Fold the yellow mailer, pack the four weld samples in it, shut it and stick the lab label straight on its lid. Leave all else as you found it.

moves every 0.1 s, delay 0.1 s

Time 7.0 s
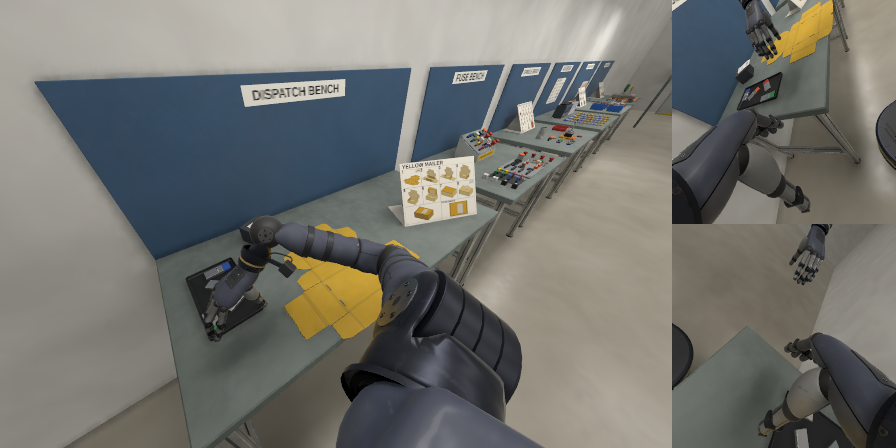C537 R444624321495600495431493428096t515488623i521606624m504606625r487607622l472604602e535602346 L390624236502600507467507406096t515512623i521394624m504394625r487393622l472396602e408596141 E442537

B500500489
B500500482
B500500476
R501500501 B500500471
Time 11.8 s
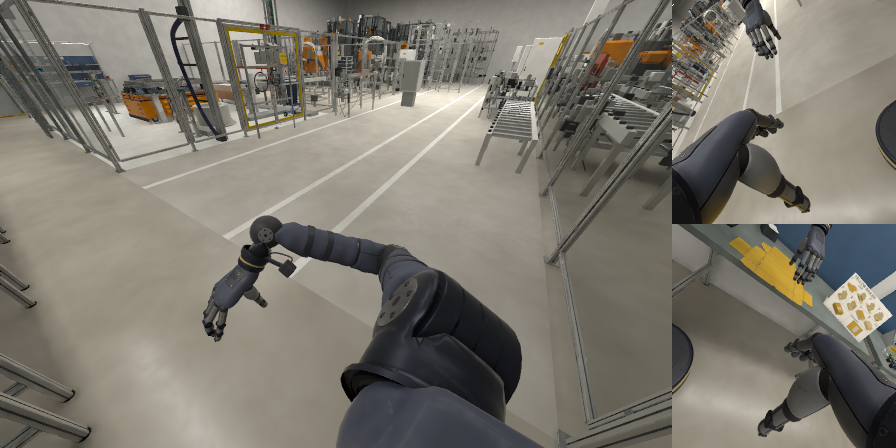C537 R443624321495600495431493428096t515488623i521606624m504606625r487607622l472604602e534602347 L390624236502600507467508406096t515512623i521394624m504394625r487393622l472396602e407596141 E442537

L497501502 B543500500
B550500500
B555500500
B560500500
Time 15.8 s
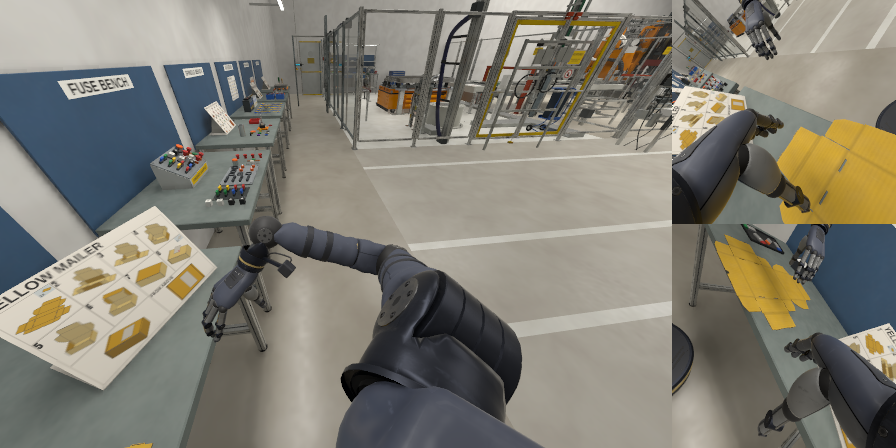C537 R444624321495600495431493428096t515488623i521606624m504606625r487607622l472604602e535602346 L390624235502600507467508406096t515512623i521394624m504394625r487393622l472396602e408596140 E442537

L500500500 B500500580
B500500578
B500500575
B500500572
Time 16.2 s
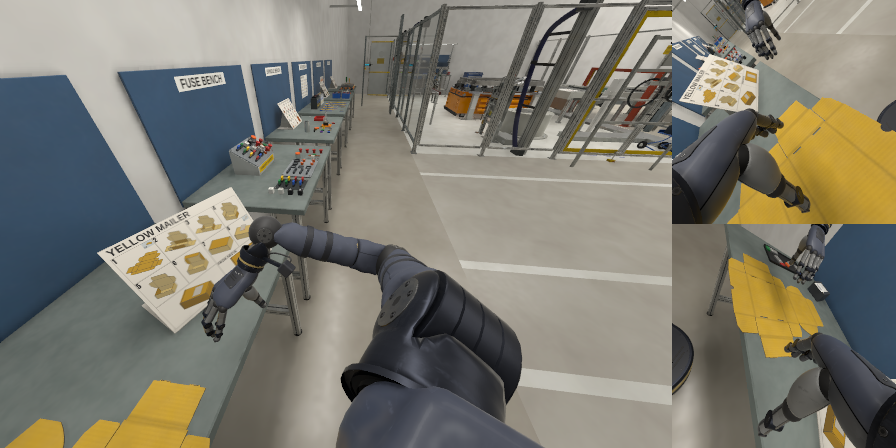C537 R444624321495600495431493428096t515488623i521606624m504606625r487607622l472604602e535602346 L390624235503600507467508406096t515512623i521394624m504394625r487393622l472396602e408596140 E442537

B500500568
B500500563
B500500558
L501500501 B500500554
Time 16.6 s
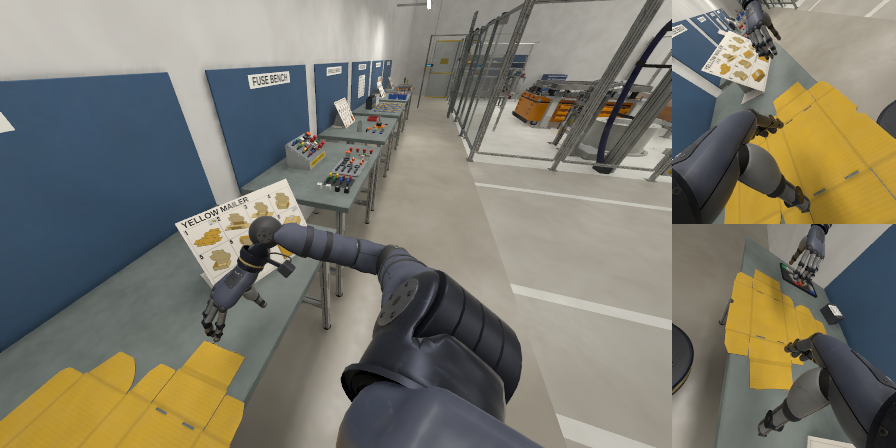C537 R444624321495600495431493428096t515488623i521606624m504606625r487607622l472604602e535602346 L390624235503600507467508406096t515512623i521394624m504394625r487393622l472396602e408596140 E442537

B500500548
B500500542
B500500536
R501500501 B500500529
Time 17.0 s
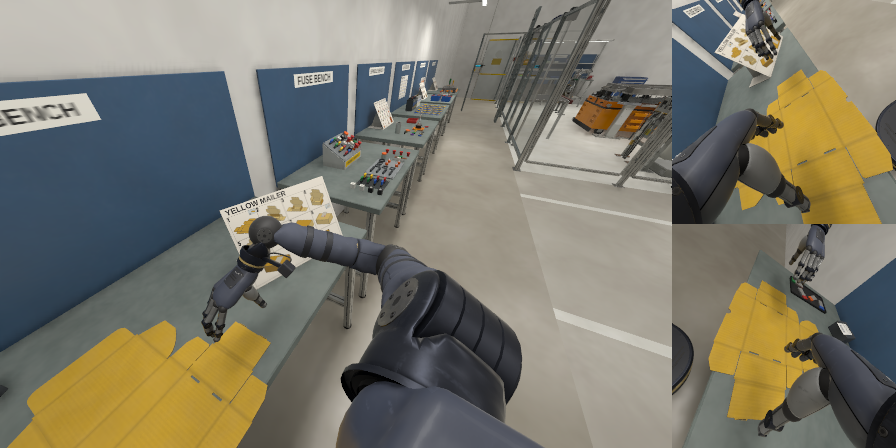C537 R444624321495600495431493428096t515488623i521606624m504606625r487607622l472604602e535602346 L390624236502600507467508406096t515512623i521394624m504394625r487393622l472396602e408596140 E442537

B500500522
L500500501 B500500516
R501500501 B500500509
L500500501
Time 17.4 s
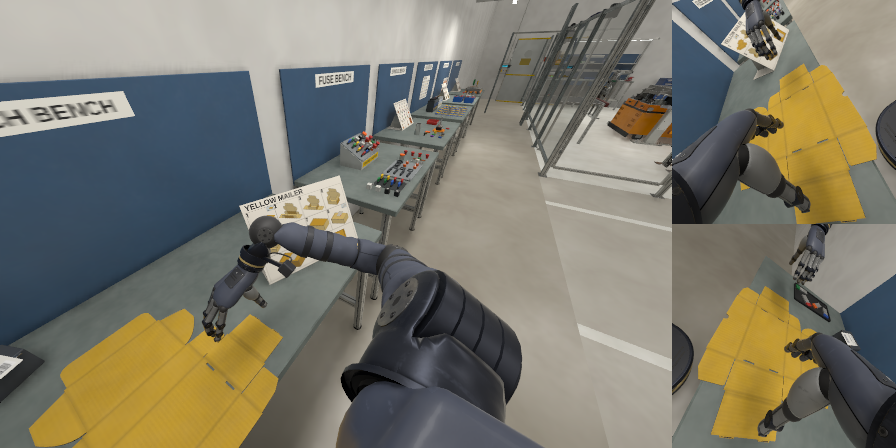C537 R444624321495600495431493428096t515488623i521606624m504606625r487607622l472604602e535602346 L390624236502600507467508406096t515512623i521394624m504394625r487393622l472396602e408596141 E442537

hold
hold
hold
hold
E505501
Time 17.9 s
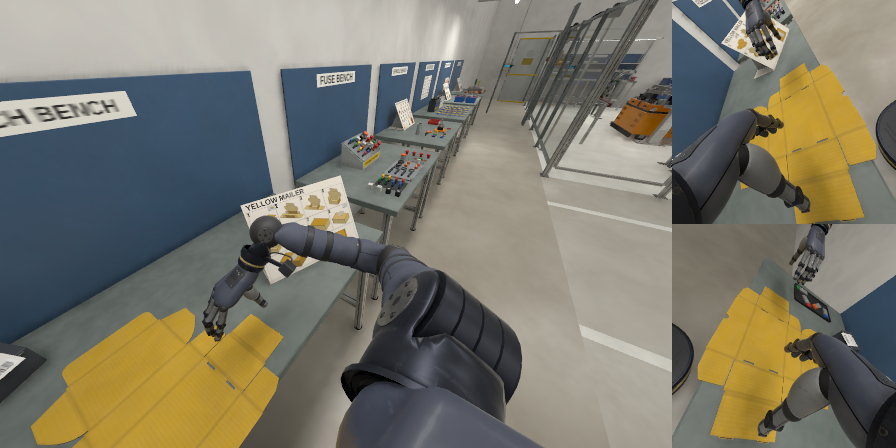C537 R444624321495600495431493428096t515488623i521606624m504606625r487607622l472604602e535602346 L390624236502600507467507406096t515512623i521394624m504394625r487393622l472396602e408596141 E442537

E524506
E554514
E588523
E616530
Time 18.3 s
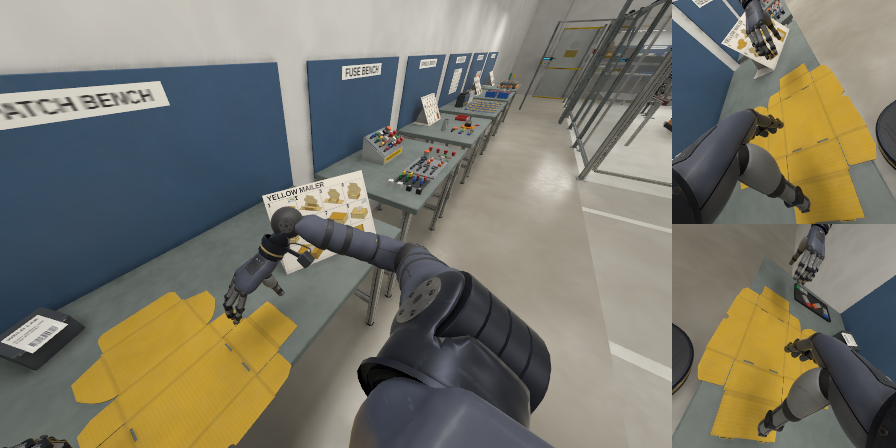C540 R463623331494600496419493442096t515488623i521606624m504606625r487607622l472604602e557601338 L394623257504600506450507414096t515512623i521394624m504394625r487393622l472396602e393595160 E453539

E634535
E637536
E626533
E602526
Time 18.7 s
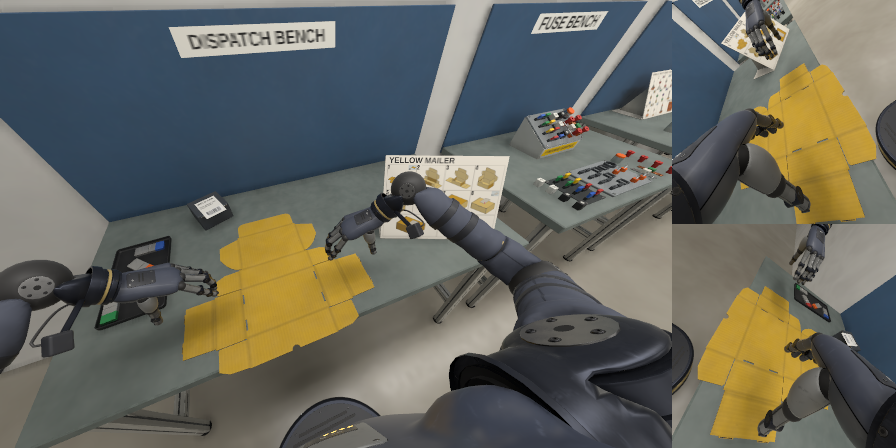C549 R526620337493600500400493496096t515488623i521606624m504606625r487607622l472604602e608598291 L428620313507600503411507456096t515512623i521394624m504394625r487393622l472396602e374592232 E486548

E568517
hold
hold
hold
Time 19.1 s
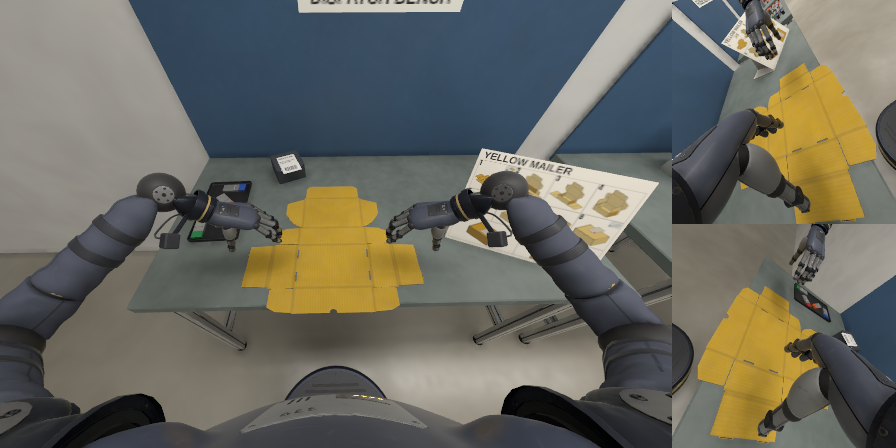C552 R550619329493600501402493519096t515488623i521606624m504606625r487607622l472604602e620596266 L449619328507600502403507477096t515512623i521394624m504394625r487393622l472396602e379591262 E500551

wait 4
Lm500502500
Li498500500m500519499r500511501l500502501
Li496500500m500544485r500542494l502524507
Li495500500m502555462r502563467l506554496
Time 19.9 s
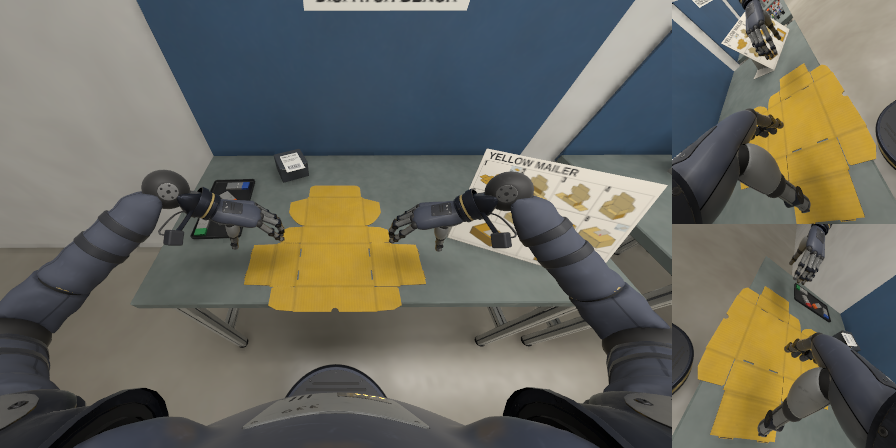C552 R550619329493600501402493519096t515488623i521606624m504606625r487607622l472604602e620596265 L450619329507600502403507478096t515512623i520394624m504407625r487401622l472398603e379591263 E500552

Lm502540457r503550448l507560468
Li498500500m502517470l505538455
Ll501511465
Lm500501494l500500486
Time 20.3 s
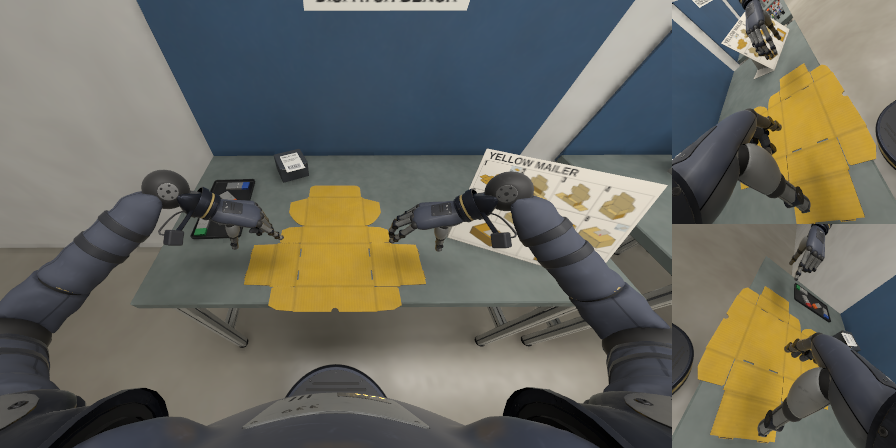C552 R550619329493600501402493519096t515488623i521606624m504606625r487607622l472604602e620596265 L450619329507600502403507478071t515512623i516395624m506456580r490461572l479463570e379591263 E500552

Lm500500495r500499495l500499494
Rm500498500
Ri498500500m500481499r500489501l500498501
Ri496500500m500456485r500458494l502476507
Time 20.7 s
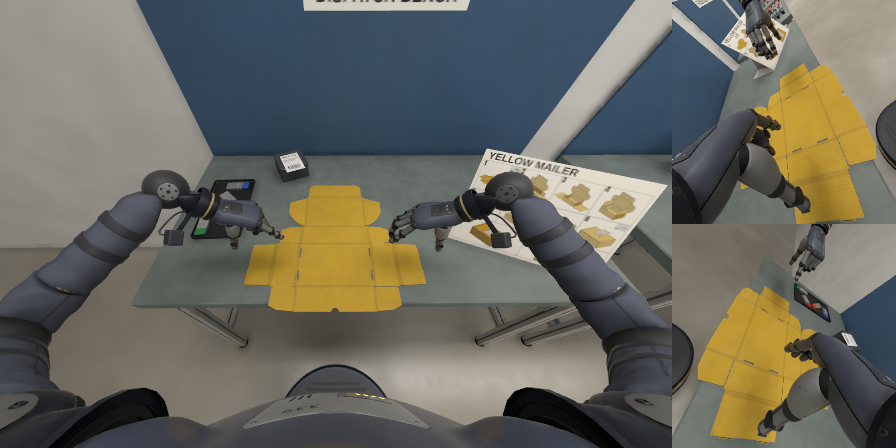C552 R550619329493600501402493519096t515488623i521606624m504604625r487606622l472604602e620596265 L450619329507600502403507478072t515512623i515394624m506457574r490460567l479461560e379591263 E500552

Ri495500500m502445462r502437467l506446496
Rm502460457r503450448l507440468
Ri498500500m502483470l505462455
Rl501489465
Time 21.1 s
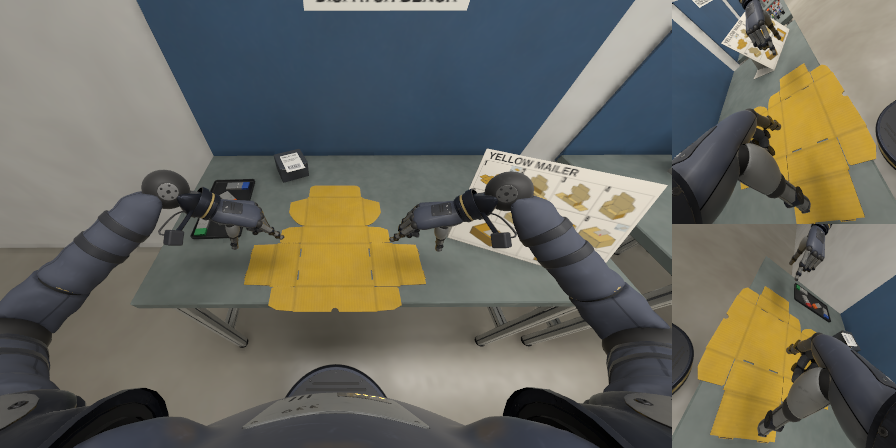C552 R550619329493600501402493519072t515488623i516604624m506545585r490540580l478541586e620596265 L450619329507600502403507478072t515512623i515394624m506457574r490460566l479461560e379591263 E500552

Rm500499494l500500486
Rt500501500i500499500m500500495r500501495l500501494 Lt500499500i500501500
R497506511t500505501i500496501 L502506511t500495501i500504501
R491516528t500507501i500495501 L505517527t500495501i500505501
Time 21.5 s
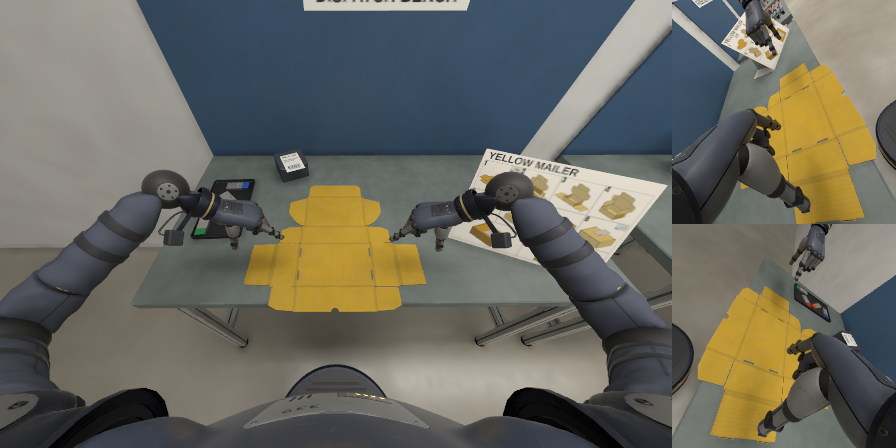C552 R550619330493600501402493519070t515489623i515604624m506543575r490540568l478538561e619597267 L450619329507600502403507478070t515511623i515396624m506457574r490460566l479461560e380591264 E500552

R488523540t500508501i500491501 L508524538t500492501i500509501
R487524544t500508501i500492501 L508525542t500492501i500509501
R487523543t500510498i500488494 L508524541t500490499i500513494
R488523541t500511492i500489490 L508524539t500489493i500511490
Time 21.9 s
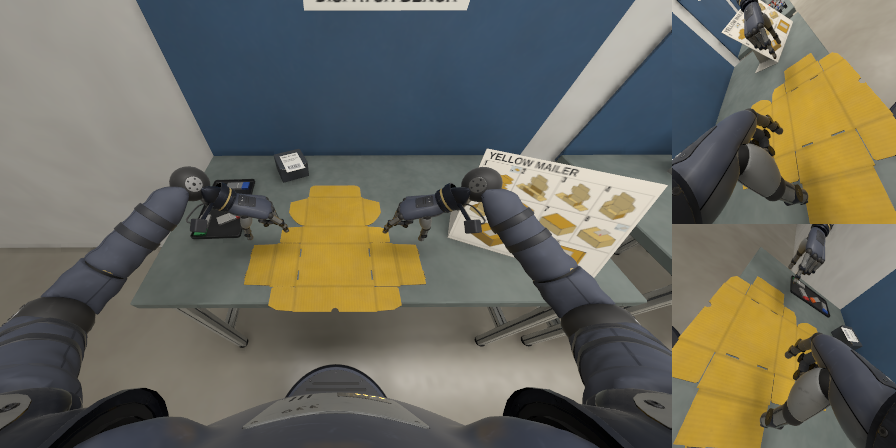C552 R545629346493600500402493519055t515499625i515594625m506543574r490540566l479539560e607601278 L453629345507600501403507478055t515502625i515407625m506457574r490460566l479461560e391597275 E500552

R489525539t500512487i501487483 L508525537t500489488i501512483
R491528537t501512490i500494497 L506529535501499501500t500489484i499504492
R497534529t500511498i500490498m500500498r500500498l500501498 L500535527t500495491i500504493
R505541517501500500500t500503493i500498495m501500500r499500500l500501500 L494541515t499498497i499500500
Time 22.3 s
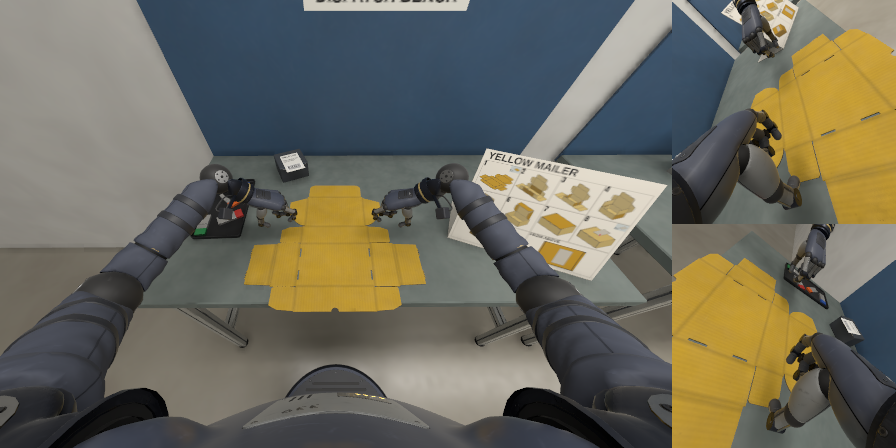C552 R540640363493600501402493519032t516515613i516579614m506543574r490540566l478539560e594602289 L455641361507600501403507477033t516486611i515420611m506457574r490460566l479461560e403599285 E500552

R507533506t500505496i501495496m500500499r500500499l501500499 L493532504t500494500i501506498m500500499r500500499l500499499
R504514500t501513494i502489497m500500497r500500497l501500498 L496513499t500499499i500500499m500499500r499500500l500499500
Rt499497501i500500498m500500501r500500501l500500501 L499501499t500494500i501506498m500500499r500500499l500500499
Rt500494498i499506498m500500502 Lt501487495i502513495m500500497r500500497l501500497
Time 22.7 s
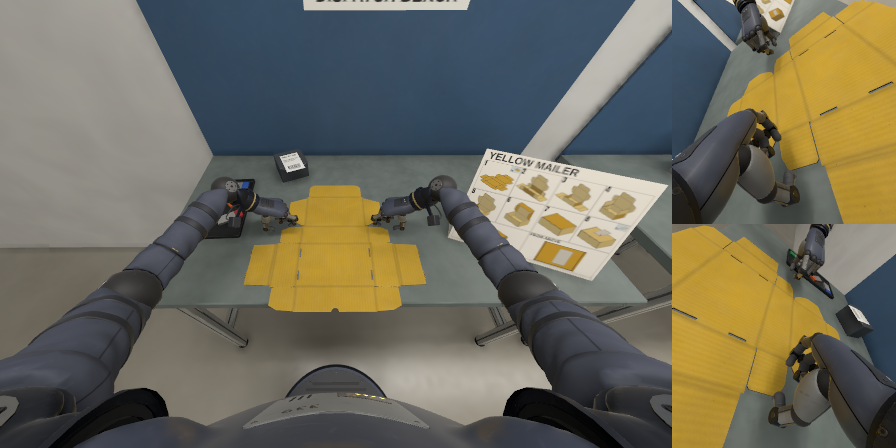C552 R542651366493600501402493519016t516525608i517569609m506543572r490540564l479539558e592604289 L453652364507600502403507477028t515483609i516423608m506456574r490460566l478461559e405601285 E500552

Rr500500502l500500502 Lt501501498i500499500m500500501r500500501l501500500
Lr500500501
R500508500 L500507500m500500502l500500502
R500520499 L501518500
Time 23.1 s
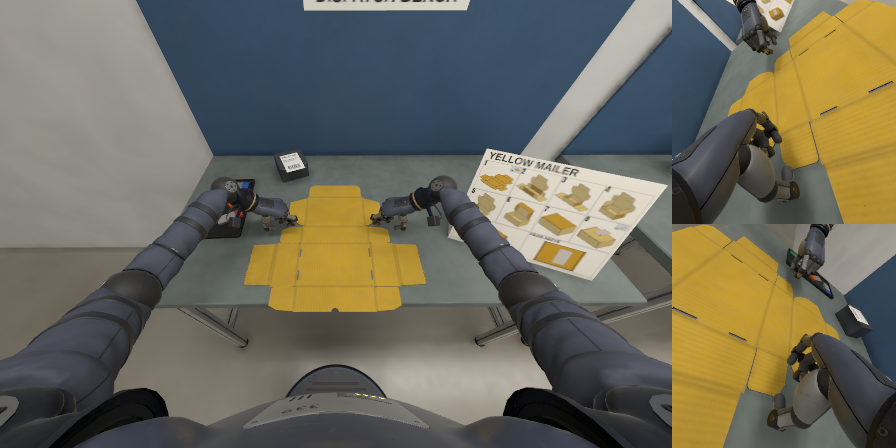C552 R542652366493600501402493519029t516517607i516577608m506543574r490540566l479539560e591604289 L453652364507600502403507477027t516482607i516424608m506456574r490460566l479461559e405602285 E500552

R500521499 L501518500
R500510500 L500509500
hold
hold
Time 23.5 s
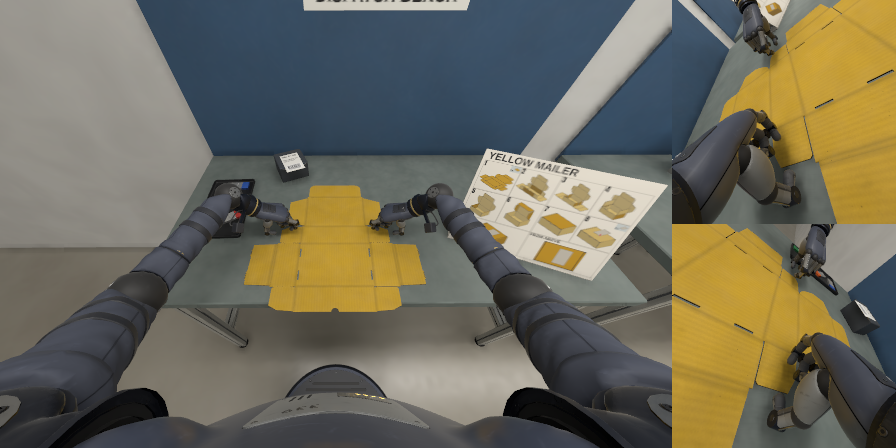C552 R542658366493600501402493519029t516517607i516577608m506543574r490540566l479539560e590606288 L453658364507600502403507477029t516483607i516423608m506456574r490460566l479461559e407603285 E500552

hold
hold
R500508500 L501508500
R499513500 L501514500499501500500
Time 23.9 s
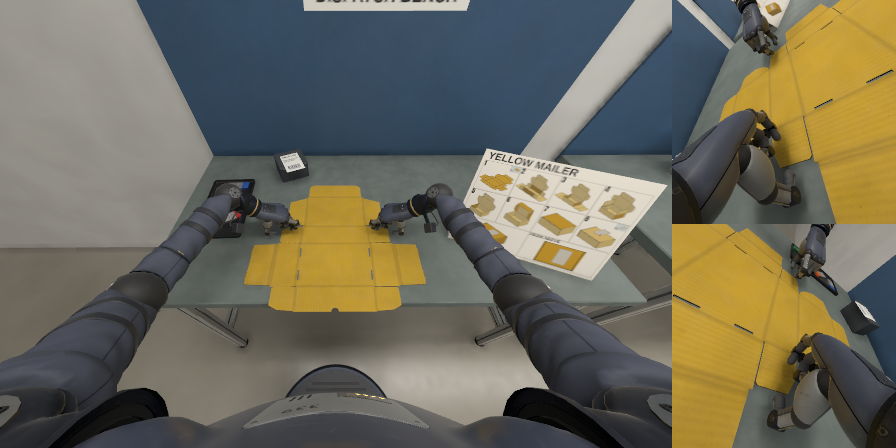C552 R542658366493600501402493519029t516517607i516577608m506543574r490540566l479539560e589606289 L453658364507600502403507477029t516483607i516423608m506456574r490460566l479461559e408603285 E500552

R495510500 L505510500
R491503500 L509502501
R490501499 L511501500
R490500500 L510500500
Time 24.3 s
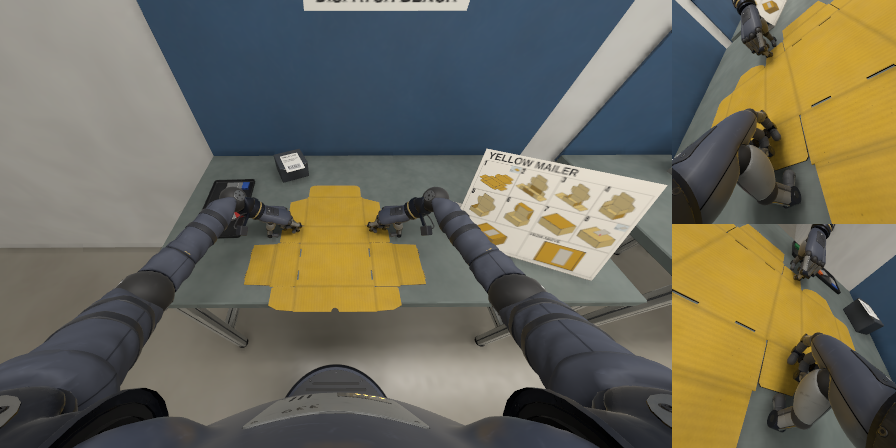C552 R540662366493600501402493519029t516517607i516577608m506543574r490540566l479539560e587607289 L456661364507600501403507478029t516484607i516423608m506456574r490460566l479461559e410604287 E500552

R490496500 L509495500
R488491500 L511490500t500499499
R487487500 L512487500t500497498
R486485499t501505498 L513486500t501494497
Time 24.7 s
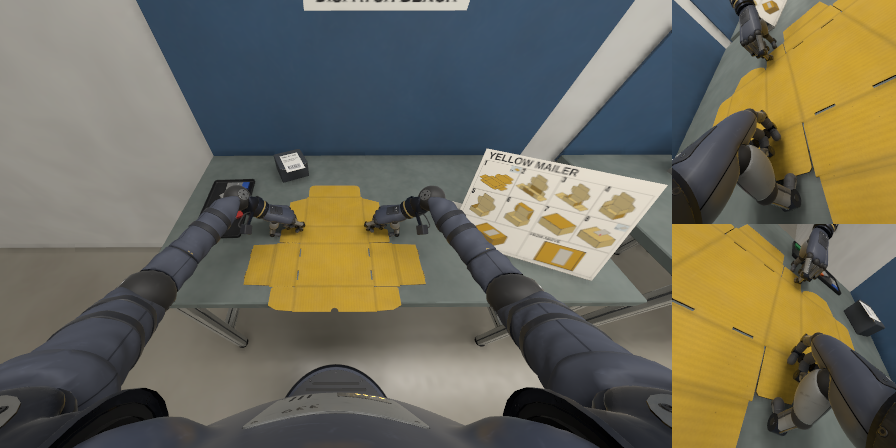C552 R538659366494600501402494519034t515511609i516577608m506543574r490540566l479539560e587606289 L458659364506600501403506478034t515488609i516423608m506456574r490460566l479461559e410604286 E500552

R487490499t501507497 L513490500t501493496
Rt502509496 Lt501491496
Rt503510495 Lt501490495
Rt503511494 Lt502490494
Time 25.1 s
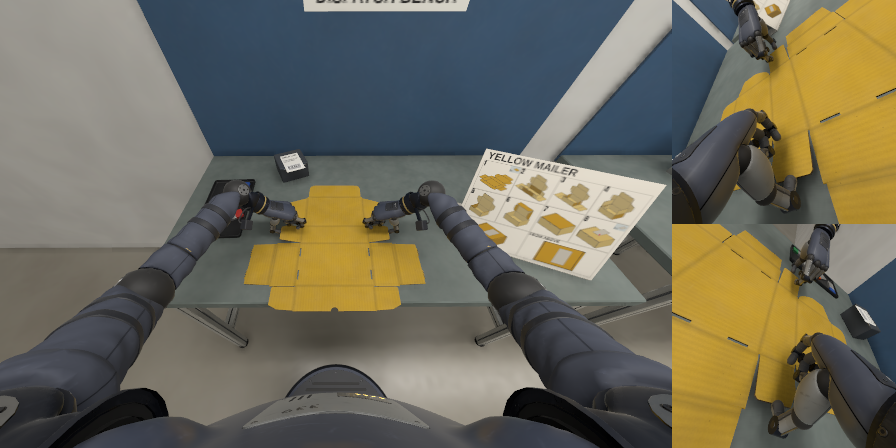C552 R537656366495600502402494519035t514510610i516577608m506543574r490540566l479539560e588606290 L459656365505600501403505478034t515489609i516423608m506456574r490460566l479461559e410603288 E500552

R489500500t503512493 L511500499t501489494
R483494500t503512493 L516494499t501489493
R476488500500500503500t502512492 L522487499501499496500
R469487500501500508500 L529486499501499492500t501490493
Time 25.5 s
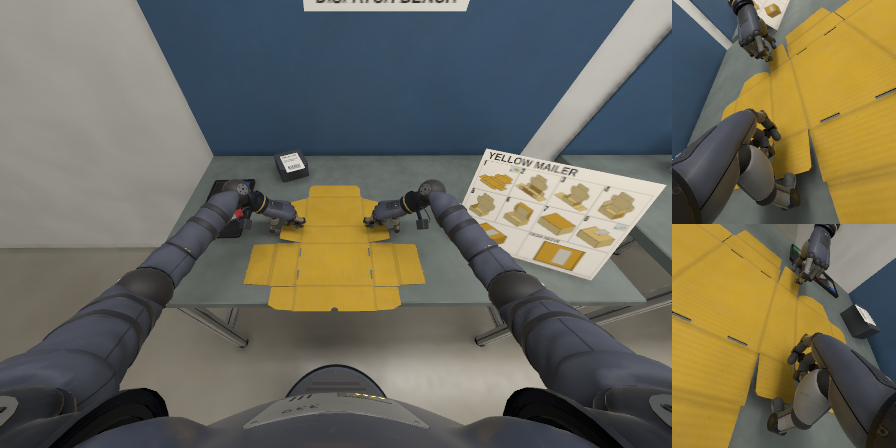C552 R536653367495600502402495519032t516513608i516577608m506543574r490540566l479539560e588605291 L459653365505600502403505478031t516486608i516423608m506456574r490460566l479461559e409602288 E500552

R462492500501499512500t501511493 L535493500501500488500
R458504500501499513500 L537504501501500487500e511511497
R460512503500500511500t501498500 L533511503501500489500t502503500
R465506504502501511500t500497500 L531508503502500489500t501505501
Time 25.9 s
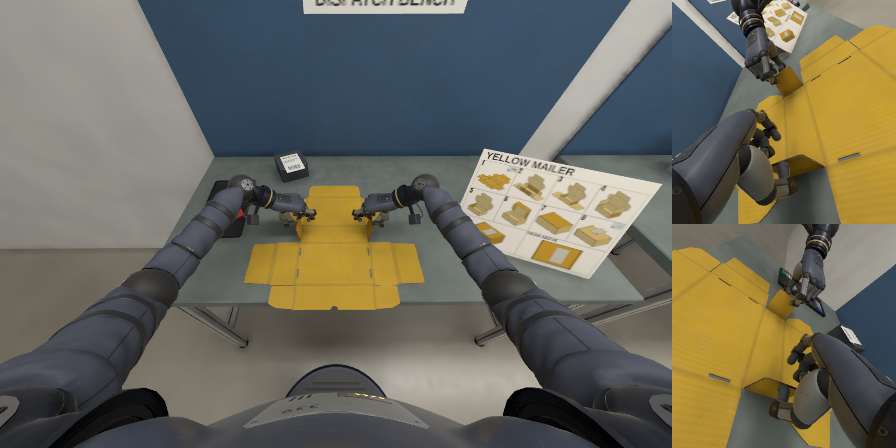C552 R522649366480598504404480517019t517526602i516577608m506544574r490540566l479539560e582608290 L473648364520598504405520478019t516474602i516423608m506456574r490460566l479461559e413605287 E500552

R470510497503501512500t499496501 L530509497503500489500t501506502
R478518496503501512500t499494501 L526518496503499489500t500506501
R484524498502500511500t499493502 L518525499502499489500t500507501
R491519501501500507500t499491502 L508519501501500493500t499507501
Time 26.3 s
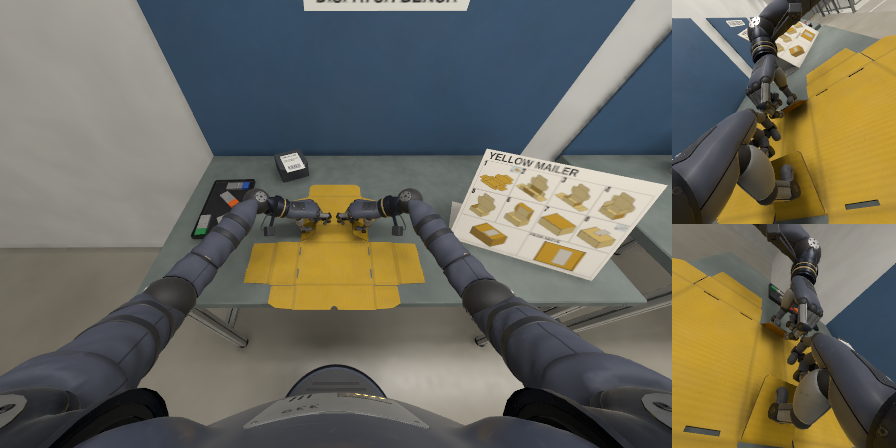C552 R509654366464593507409463517023t517523604i516577608m506544574r490540566l479539560e574613288 L486654365536593508410537478024t517479605i516423608m506456574r490460566l479461559e422611286 E500552

Rt499492502
Rt498493501 Lt499505500i500499499
Rt498494500
L502503500i500498499
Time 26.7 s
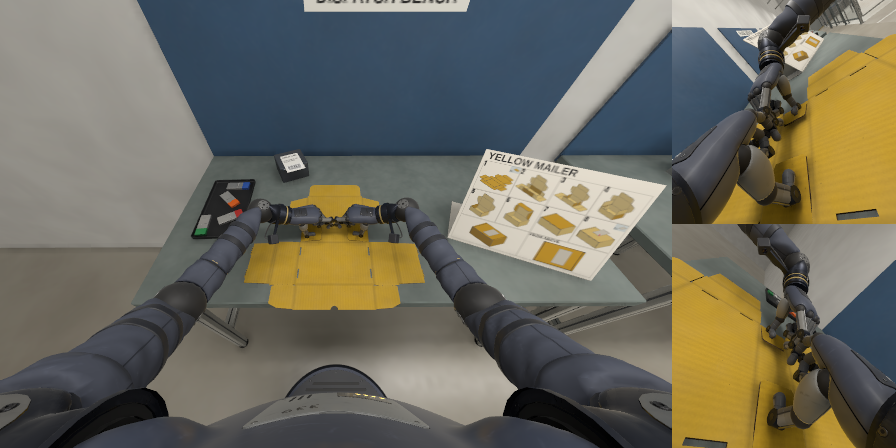C552 R508657366460591508410459517027t516518607i516576608m506544574r490540566l479539560e573614288 L487657365540591509412541479028t516483607i516424607m506456574r490460566l479461559e423612285 E500552

Rt499494499i500502499
Lt500503499i500497500
Rt499494499i500503499
Ri500503500
R501503501500499498500t500493499 L500501501500501502500
R508490501499499493500 L493488501499501507500
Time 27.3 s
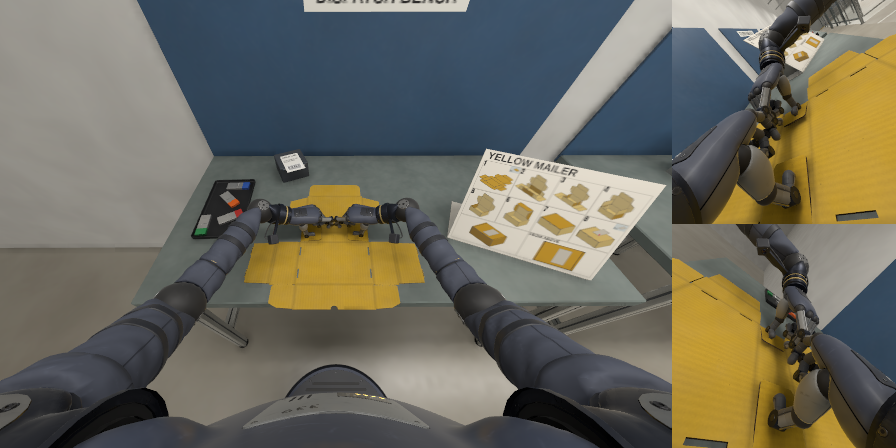C552 R508656366460591508410459517029t515516607i516577607m506544574r490540566l479539560e573614288 L487656365540591509411541479030t516484607i516422607m506456574r490460566l479461559e423612285 E500552

R518477501497500489500 L484475501498500512500i500498501
R528475501497500487500 L472475501497500514500i500500501
R533481499497500487500t501502499i500499501 L466482498497500513500t500500499i500501500
R529476494498500489500t501503499 L469476493497500511500t500499500
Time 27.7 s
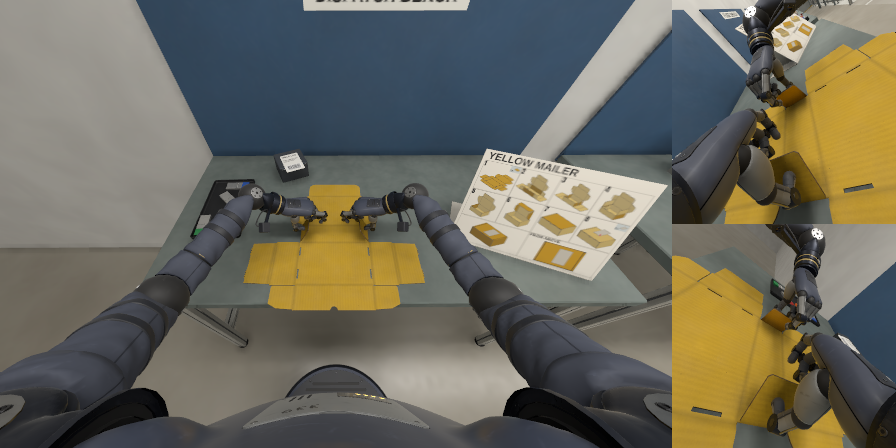C552 R519648366477597504404477518033t516513608i516579607m506544574r490540566l479539560e582609290 L475647364523597505405523477031t516485607i516421608m506456574r490460566l479461559e413606286 E500552

R522468486498500491500t500503499e528487498 L476469485498500510500
R519477471498500494500i500499500e532495486 L480477471499500506500i500501500
R519491458t500501500 L481491458
R519500452 L482500452499501501500
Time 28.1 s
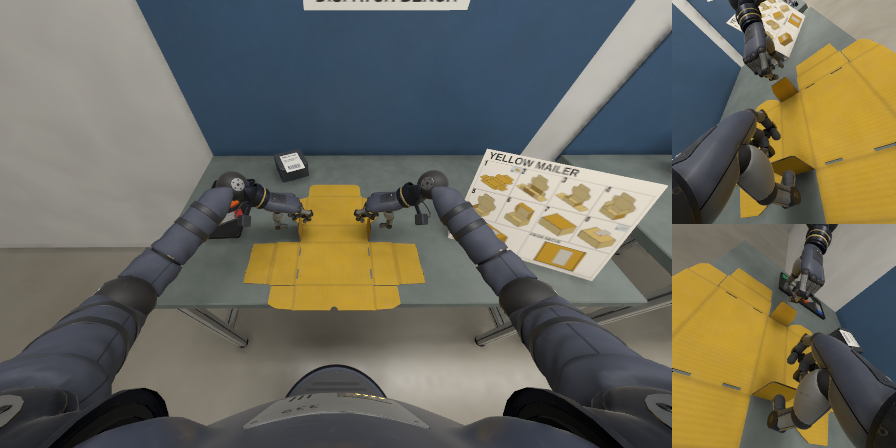C552 R529639354487599503403486519030t516516607i516578608m506544574r490540566l479539560e596607283 L466638352513599504404514477030t516484607i516423607m506456574r490460566l479461559e399603278 E500552

R519504452500499499500 L484505452
R516510453 L486511453499500501500e470496463
R514515454499500498500 L487515454499500502500
R513518455498500497500 L488517455499500502500
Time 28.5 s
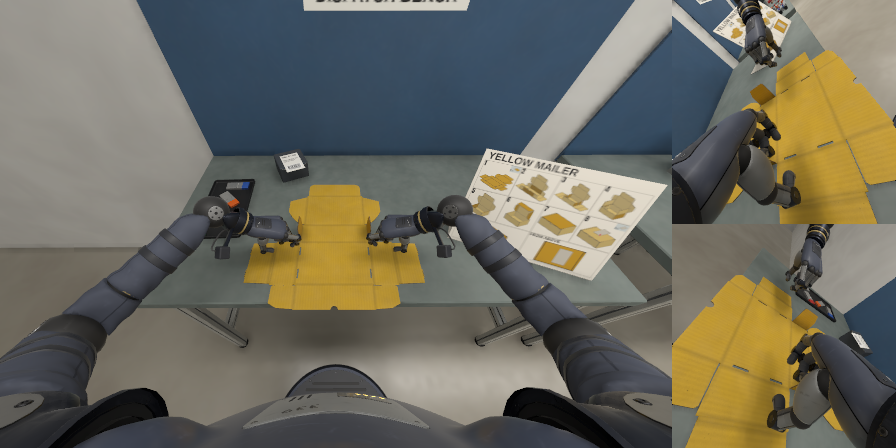C552 R537642333489599503402488519029t516516607i516577608m506544574r490540566l479539560e609608265 L459642331511599503403511477030t516484607i516423607m506456574r490460566l479461559e386602262 E500552

R513519455499500497500 L488519455499500502500
R512519454499500498500 L489519455499501503500
R511517457499500498500 L491517457499501503500
R507511474 L494510474
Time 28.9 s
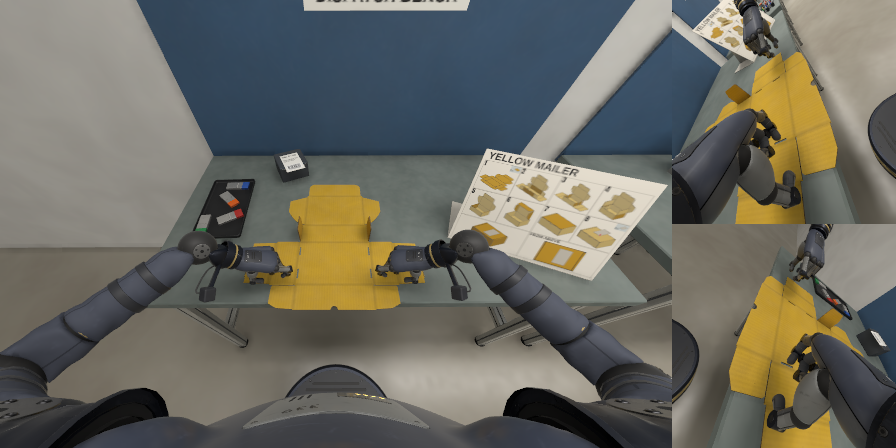C552 R543650314493600502402492519029t516516607i516577608m506544574r490540566l479539560e619605249 L455650311507600502403507477030t516484607i516423607m506456574r490460566l479461559e378597247 E500552

R502504491 L498503492499500500500
hold
L500501502
hold
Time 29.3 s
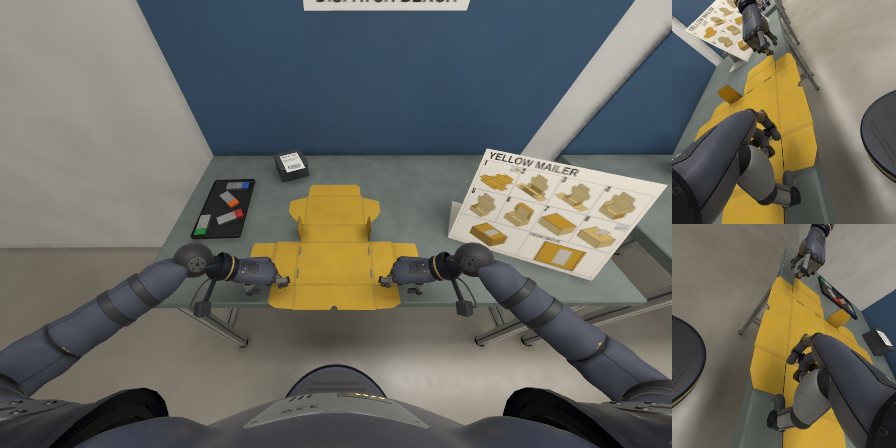C552 R543651311493600501402493519029t516516607i516577608m506544574r490540566l479539560e620604247 L454651309507600501403507477030t516484607i516423607m506456574r490460566l479461559e377596245 E500552

hold
L500500498
R500500500
hold
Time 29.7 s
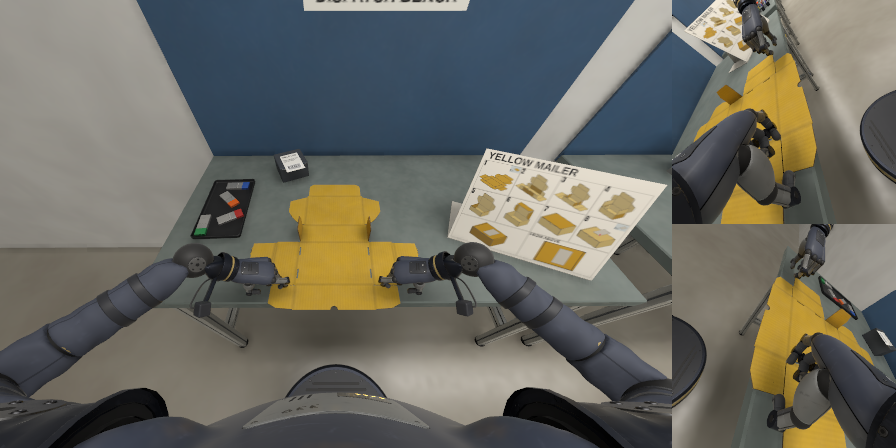C552 R543651311493600501402493519029t516516607i516577608m506544574r490540566l479539560e620604247 L454651309507600501403507477030t516484607i516423607m506456574r490460566l479461559e377596245 E500552

hold
hold
R498512500 L500511502
R497524501 L499523504
